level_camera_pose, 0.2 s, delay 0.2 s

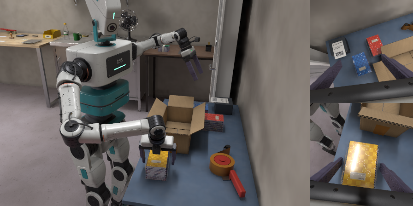R 22 719 953, 5 92 39, 99 0 -12, 120. L 262 492 1483, 43 88 -18, -37 0 -93, 128. Base. Camera 773, 0 42 91, 100 -1 0
R505680488505592539599500488120 L566623621543588482463500407128 B500500500

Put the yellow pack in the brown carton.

R505679488505592539599500488085
